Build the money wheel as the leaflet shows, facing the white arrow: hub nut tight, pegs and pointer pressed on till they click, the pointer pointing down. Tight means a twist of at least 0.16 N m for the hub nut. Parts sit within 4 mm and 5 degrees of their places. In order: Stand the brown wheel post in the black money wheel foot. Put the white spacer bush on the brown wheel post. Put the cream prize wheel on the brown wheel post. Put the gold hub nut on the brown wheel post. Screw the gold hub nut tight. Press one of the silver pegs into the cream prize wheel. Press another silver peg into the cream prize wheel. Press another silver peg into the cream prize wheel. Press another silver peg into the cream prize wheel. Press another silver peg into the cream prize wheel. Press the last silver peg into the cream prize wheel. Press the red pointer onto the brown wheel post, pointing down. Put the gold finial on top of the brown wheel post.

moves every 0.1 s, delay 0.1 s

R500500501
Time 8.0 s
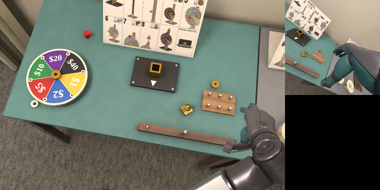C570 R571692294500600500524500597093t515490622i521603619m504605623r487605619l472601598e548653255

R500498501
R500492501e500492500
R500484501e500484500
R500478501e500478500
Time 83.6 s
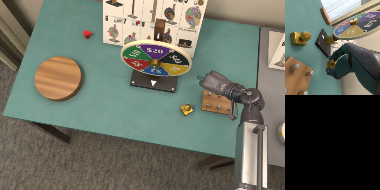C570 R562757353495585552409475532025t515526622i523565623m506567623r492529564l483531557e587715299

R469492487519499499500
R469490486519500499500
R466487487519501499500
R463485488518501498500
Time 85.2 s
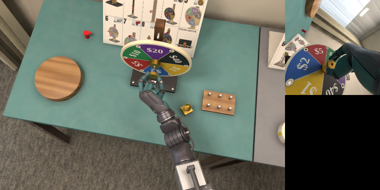C570 R508724347515501599404474514025t515526622i523564623m506567623r492529564l483531557e534720269

hold
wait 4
R502499501
hold
hold
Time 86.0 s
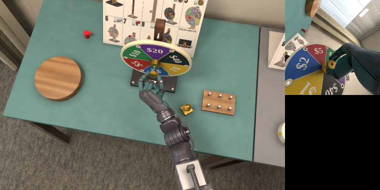C570 R508723347515500599404474514025t515526622i523564623m506567623r492529564l483531557e533721270

hold
R500500501501501500500
R500501502501502500500
R500501504501503500500
R501500505
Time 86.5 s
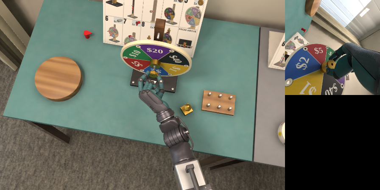C570 R508724347516500599405474515025t515526622i523564623m506567623r492529564l483531557e533721270

R502499505501501500500
R502499506
R502500506
R502500506
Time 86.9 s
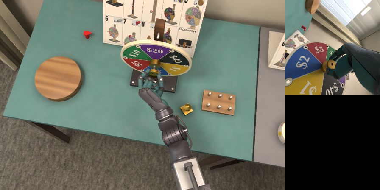C570 R508723349518498598405474517025t515526622i523564623m506567623r492529564l483531557e532722272

R502500505
R502500505
R501500505
R501500503
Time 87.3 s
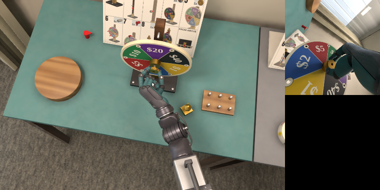C570 R509724351518498598405474517025t515526622i523564623m506567623r492529564l483531557e532722274

hold
hold
Rt501520494i499491498m499486494
R500500501502500512500t502524492i499489497m499484493
R500500501507499534500t502525491
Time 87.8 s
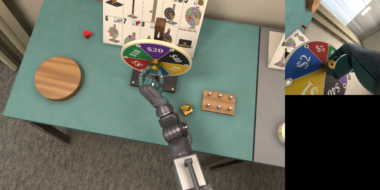C570 R509724352518498598405474517025t515526622i523564623m506567623r492529564l483531557e532722274

R502500501510499548500
R503500501511500553500
R502501501511500553500
R502501501511500553500t503525491
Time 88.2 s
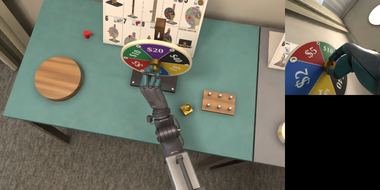C570 R509723352518498598440421509025t514526622i524564623m506567623r492529564l483531557e526735277

R502501501511500554500
R502502502511500554500
R502503502510500553500
R501503502510500553500t502522492i497487497m499482492
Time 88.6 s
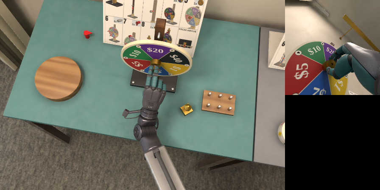C570 R509723352518497598517402494025t515527622i525565623m506568623r492529564l483531557e508743282

R501503502510500554500
R501503503510500555500
R501503503510499554500t498521493i498484496
R500503503510499553500
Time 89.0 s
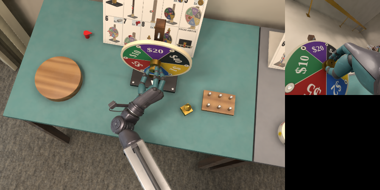C570 R509723352519497598583447483025t519528622i524567623m505568622r492529564l483531557e490735286

R500503503510499554500
R500503503510499555500t495523492i497486497m500484494
R500503503510499554500
R500502503510498554500
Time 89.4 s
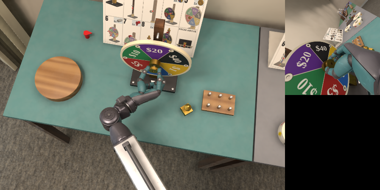C570 R509723352519497598595527482025t519526623i525565623m506566622r492529564l483531557e485716287

R500502503510498554500
R500502503510498554500
R499501502510498554500t498514497i499495499m500493498r500500499
R500501502510498554500t501501500i500501500m500501500r500499500l501500500
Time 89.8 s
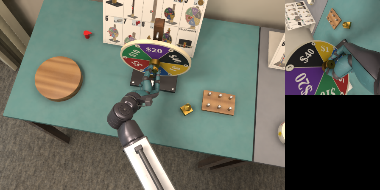C570 R509723352520497598544589493025t516524623i524563623m506565622r492529564l483531557e495700284

R501499502508498542500t502501500i500502500r499500500l499500500
R502496501503498520500t501501499i500502500m500501499r500501500l499500500
R502496500500498506500t501500499i500501500m500500499r500501500l501500500
Ri500501500m500500499l501500500
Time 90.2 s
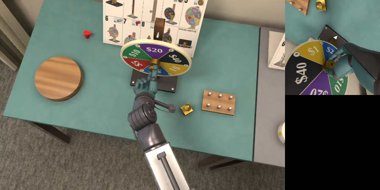C570 R509723352519499598487599503029t517523623i525566623m507569622r492529565l482531556e509695280

R501499500497500487500t500495500i500504500m500503500l501500501
R501500501493500466500t499494500i499511499m500507500r500500503l500499505
R501500501490500452500t498496500i499511499m499509500l500500509
R501500501489501447500t498499500i499505500m500505501r499501510l500500506
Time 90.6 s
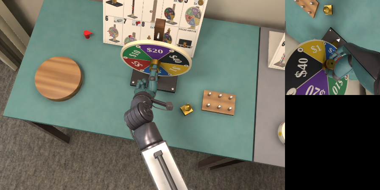C570 R509723352518500598510599498038t517520622i525572623m507573622r492529566l483530558e504695281

R500500501490501446500m500500501l500502508
R500500501490501446500i500498500m500498500r499501507
R501500501490501446500m500498500r500501503l500502505
R501500501490501446500i500499500r500501502
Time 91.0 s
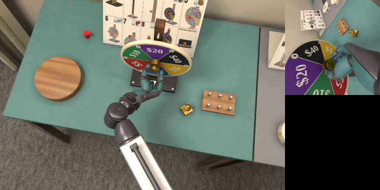C570 R509723352518500598579560485044t515518622i524577623m506577623r491530576l482531567e489706286

R500500500490501446500l500501502
R500500500490500446500
R500501500491500446500
R501501500491500446500l500500501
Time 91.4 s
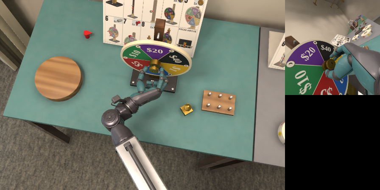C570 R509723352518501598596480482043t515518622i524576623m506576623r491531578l482532570e487725287

R501501500490500446500
R500501500490500447500
R501501500490500446500
R501500500490499446500
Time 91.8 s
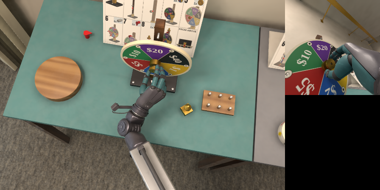C570 R509723352519500598551414491043t515518622i524576623m506576623r491531578l482532570e499739284

R501500500490499446500
R501501500490499446500
R501501500489499446500
R501501500489499447500
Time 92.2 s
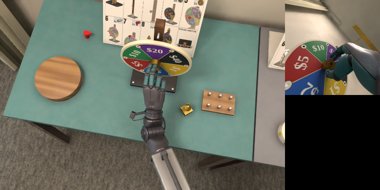C570 R509723352519499598471404505043t515518622i524576623m506576623r491531578l482532570e518739279

R501501500489498446500t500504500i500496500m500496500
R501501500488499446500t500508500i500493500m500493500
R502500500491500458500t500510500i500490500m500490500
R503500500496500481500t500501500i500489500m500489500
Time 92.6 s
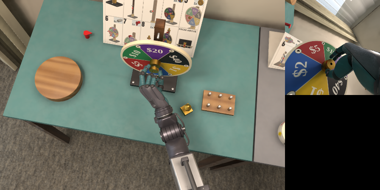C570 R509723352518499598411458516036t515522623i524572623m506572623r491531578l482532570e531725275

R502500500498499495500t500502499i500498500m500499500
Rt500512496i499496499m500498498r500499497l501500499
Rt502522492i498491497m499494496r500499496l501499496
Rt502524491i498487496m499490495r500499496l502499496
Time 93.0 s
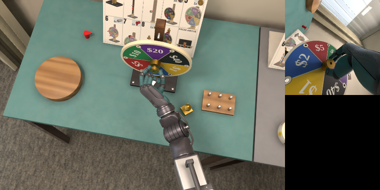C570 R510722352518500598405475517027t515526622i524569624m506567623r491531577l482532569e533720274

R499501501502500513500t502522492r500499496l502499496
R499500500507500534500t503523492i498485497m500488496r500499496l502500496
R500500500510500548500r500499496l501499496
R501500500511500553500r500499496l501499496
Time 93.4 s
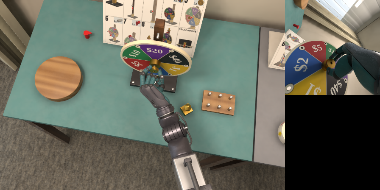C570 R509723352517500598414452515026t514527621i523568623m506567622r491530573l483531564e531726275

R501500500511501554500m500490497r500499496l500499496
R501500501511501554500i499487497r500499496
R501500501511501554500m500490496r500499496
R500500500511501554500r500500496l500501499
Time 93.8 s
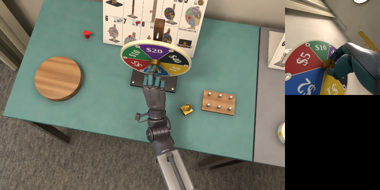C570 R509723352517500599476403504026t514526622i524568623m506566623r492529569l483530559e518739279

R500500500511501554500
R500500501511501554500
R500499501510501554500t506524491m499490496r500500497l501500499
R500499500510501554500
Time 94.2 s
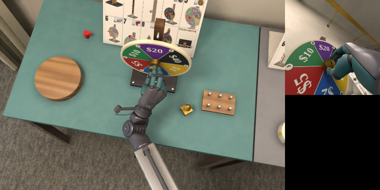C570 R509723352517499598555417489026t513526622i524567623m507566622r492529566l483531557e499740284

R500498500510501554500
R501498500510501554500
R501498499510500554500
R501498499510500554500
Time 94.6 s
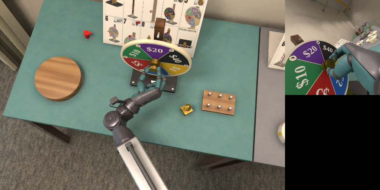C570 R509723352518499598597486482026t514526622i524567623m506566622r492528565l484531556e486725287

R501498500510500553500
R501498500510500553500
R501498500510500553500
R502498500510499553500t507524491i498486496r500501498
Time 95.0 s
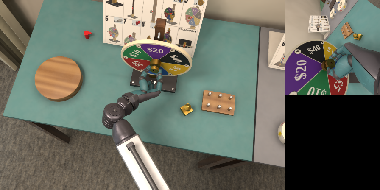C570 R509723352519499598575564486025t514527622i524568623m506567622r492528565l484531556e489706286

R502498500510499553500t503512497i499493499m500495499r500500499
R502498500510499553500t499500500i500499500m500500501r500500501
R503498500508499541500t499499500i499500500m500501500r500500501
R503499500504499519500i499500500
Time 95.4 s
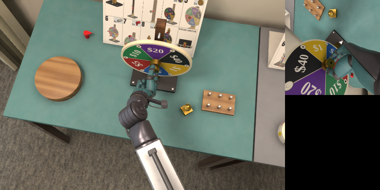C570 R509723352520500598504600499027t514526622i525569623m506568623r492528565l484531556e505695281

Rt501499500i500500499m500499499r500500499
R501500501500499500500t501499500i500501500m500499499
R501500501497499488500t501495500i500504500m500503499r499500500l500500501
R502501501493500466500t500494500i500507500m500507499r499501505l499500505
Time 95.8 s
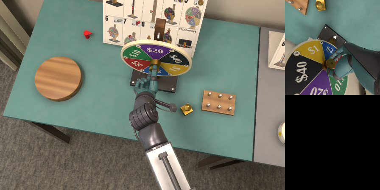C570 R509722352519500598486599503031t514525622i524571623m506570623r492528566l484531556e510694280

R501501501491500451500t500495500i500505500m500507500r500501506l500499507
R500500501490500447500i500502500m500503500r500501504l499501509
R500500500489501446500t501499500r500501503l500501505
R500499501490501446500r500501503l500501503
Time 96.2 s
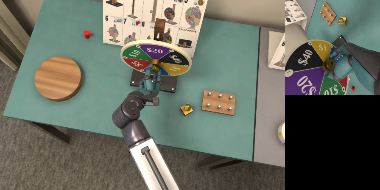C570 R509723352518500598549587491043t514519622i524577623m506577623r492529571l483530563e496699284

R501500501490501446500r500501503l500501502
R501501501490501446500r500501503l500501502
R501501501490501446500r499501503l500501502
R500501500490501446500l500501504
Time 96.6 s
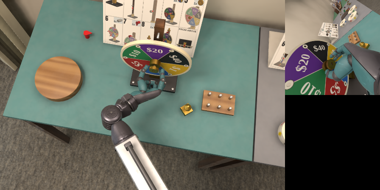C570 R509723352518500598598511482043t515519622i524576623m506577622r492531576l482532567e486720287

R500501500491501446500
R501502501491500446500r500500501
R501502501490500446500l500500502
R501501500490500446500
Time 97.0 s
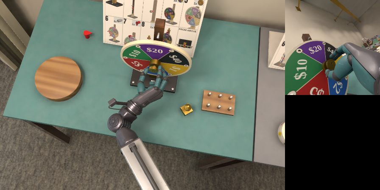C570 R509723352518500598580442485043t515519622i524576623m506577622r491532578l482532569e492734286

R501501500490500446500
R501501500490499446500
R501501499489499446500
R501502499489499446500
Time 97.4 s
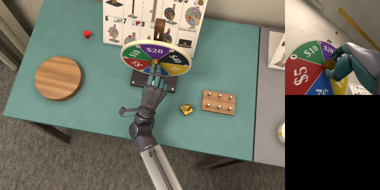C570 R509723352519499598512401497043t515519622i524576623m506577622r491531579l482532570e509741282

R502502500489499446500
R502501500489499446500
R501500500489499446500t500503500i500495499m500497500
R501501500489499446500t500506500i500491500m500494500
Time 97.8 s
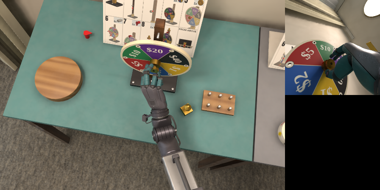C570 R509723352518499598436424512043t515519622i524576623m506577622r491531579l482532570e526733276

R502501500491500459500t500509500i500489500m500491500
R504501500495500481500t500511500i499490500m500490500
R502500500498499495500t500501500i499499499m500489500
Rt500506498i499494499m500499499r500499498l501500499
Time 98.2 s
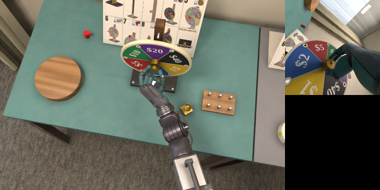C570 R509723352518500598405474518028t515525622i524568624m506568623r491531579l482532570e533721274

R501501501500500500500t501515495i499490498m500497498r500499496l501499497
Rt501518494i499490497m500496497l502499496
Rt501518494i498488497m500492497r500499496l502499496
R500500501502500513500t501517495i498487497r500499496l502500496
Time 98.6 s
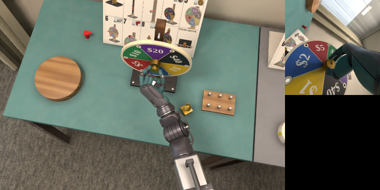C570 R509723352518500598405474517026t515526622i524567623m506567623r491531576l483531567e533720274

R499500501507499534500r500499496l501499496
R500499501510500548500t502518494r500499496l501499496
R502499501510501553500t503522493i498487497m500491497r500499496l500499496
R502500501511501554500t504524492i497486497m500491497r500499496
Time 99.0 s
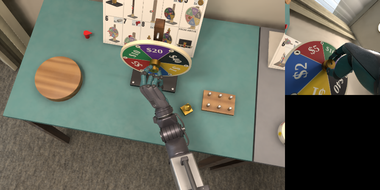C570 R509723352517500598432427512026t514525622i525566623m506566622r491529572l484530561e526734277

R501500501512501553500t505525491i497485497m499490497r500499496l500501498
R501500501511501553500m499490496r500499496
R501501501511500553500r500500496l500501499
R500501501511501554500
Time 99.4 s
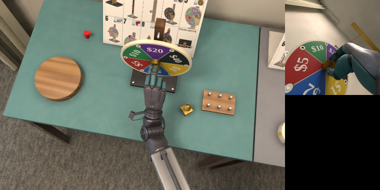C570 R509723352517500598497400500025t514525622i524565623m506566622r492528568l484530558e513741280

R500500501510501554500
R500500501510501554500t506526491r500500497l501500500
R501500501510501553500
R501499501510500554500
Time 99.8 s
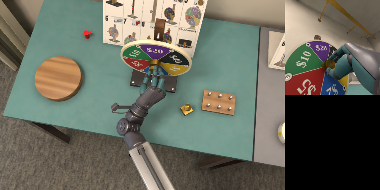C570 R509723352518499598571431487025t514526622i525565623m505566622r492528566l483531557e495737285

R501499501510500554500
R501499501510500554500
R501499501510500553500
R500499500509500553500
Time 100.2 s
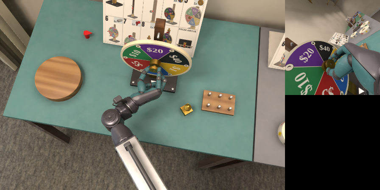C570 R509723352518499598598508482025t514525622i525565623m505566622r492528565l484531557e486720287

R500499500509500553500
R501499500510500553500
R502499501510499553500
R502499501510499552500t503514496i498493498m500495498r500500499
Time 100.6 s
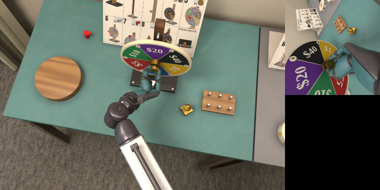C570 R509723352519499598560579489025t514526622i525565623m505566622r492528565l484531557e492702285

R502499500510499553500t500499500i499500500m500499500r500500501l501500500
R502499500508499541500i500499500m500501500r499500500l499500500
R502499501504499519500t500499500i500499500r500500499l499500500
R501499502t500499500i500499500m500500499r500500499l500500501
